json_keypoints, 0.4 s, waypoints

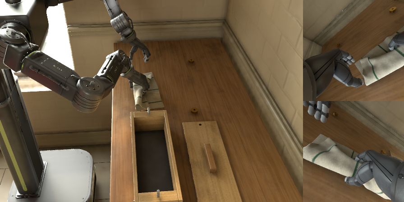R 504 -19 24, -7 18 -98, 100 -5 -8, 36, tips 13 15 104, 18 65 105, 3 62 105, -11 59 102, -23 61 92. L 514 111 92, -13 -7 -99, -98 -14 14, 56, tips 13 -6 105, 18 -74 105, 3 -75 105, -10 -74 102, -23 -76 92. Base. Camera 474 -1210 893, 6 78 -62, 100 -8 0
{"right": {"points": [513.3, -40.9, 141.6, 476.3, -17.9, 26.2, 532.4, -20.6, 21.5], "thumb": [13.3, 14.6, 104.4], "index": [17.9, 65.3, 105.2], "middle": [3.2, 61.7, 104.8], "ring": [-10.7, 59.1, 102.3], "little": [-23.2, 60.8, 91.7]}, "left": {"points": [530.1, 118.7, 211.1, 476.9, 105.3, 97.8, 551.3, 115.7, 87.1], "thumb": [13.1, -6.2, 104.6], "index": [17.6, -74.4, 105.5], "middle": [3.3, -75.0, 105.1], "ring": [-10.2, -74.2, 102.1], "little": [-23.2, -75.5, 91.6]}, "base": [0.0, 0.0, 0.000]}

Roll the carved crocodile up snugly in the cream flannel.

{"right": {"points": [543.9, -45.3, 140.0, 490.6, -17.7, 34.1, 529.3, -19.9, 21.8], "thumb": [13.3, 27.6, 102.3], "index": [16.9, 57.3, 104.2], "middle": [3.2, 59.8, 104.9], "ring": [-10.5, 58.1, 102.2], "little": [-23.1, 59.8, 91.7]}, "left": {"points": [489.1, 102.6, 215.6, 465.6, 86.9, 92.9, 540.8, 94.8, 101.1], "thumb": [13.1, -4.7, 104.6], "index": [17.6, -74.0, 105.5], "middle": [3.3, -73.6, 105.0], "ring": [-10.2, -74.1, 102.1], "little": [-22.8, -75.8, 91.0]}, "base": [0.0, -0.1, 0.000]}
